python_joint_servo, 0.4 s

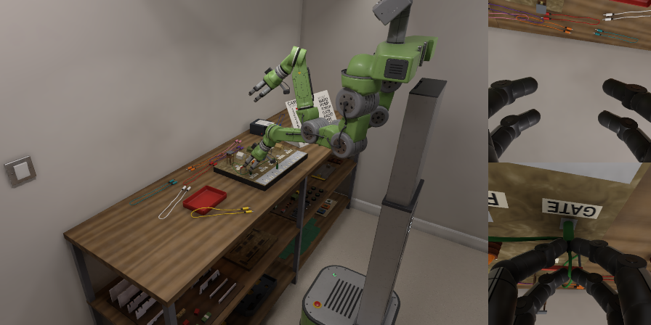R joints -34 7 40 49 8 -77 -41, 610 90 78, 53 9 -84, -16 99 1, 2, tips 18 -9 146, 18 9 146, -18 8 148, -18 -7 148. L joints -21 3 73 84 45 -159 -9, 556 116 474, 70 13 -71, -17 98 1, 60, tips 18 38 139, 18 -38 138, -18 -38 139, -18 38 139. Torso joints 828. Base. Camera -244 1390 921, 50 -73 -47, -83 -56 0
right.servo_j([-0.590, 0.125, 0.690, 0.849, 0.136, -1.347, -0.713])
right.gripper.move(0.002)
right.move_thumb(0.018, -0.009, 0.146)
right.move_index(0.018, 0.009, 0.146)
right.move_middle(-0.018, 0.008, 0.148)
right.move_ring(-0.018, -0.007, 0.148)
left.servo_j([-0.366, 0.052, 1.267, 1.467, 0.787, -2.773, -0.164])
left.gripper.move(0.060)
left.move_thumb(0.018, 0.038, 0.139)
left.move_index(0.018, -0.038, 0.138)
left.move_middle(-0.018, -0.038, 0.139)
left.move_ring(-0.018, 0.038, 0.139)
torso.move(0.828)
base.move(0.000, 0.000, 0.000)

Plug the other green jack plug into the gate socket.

right.servo_j([-0.591, 0.114, 0.698, 0.857, 0.138, -1.356, -0.711])
right.gripper.move(0.016)
right.move_thumb(0.018, -0.025, 0.148)
right.move_index(0.018, 0.024, 0.148)
right.move_middle(-0.018, 0.022, 0.148)
right.move_ring(-0.018, -0.021, 0.148)
left.servo_j([-0.366, 0.053, 1.268, 1.465, 0.787, -2.774, -0.163])
left.move_ring(-0.018, 0.039, 0.138)
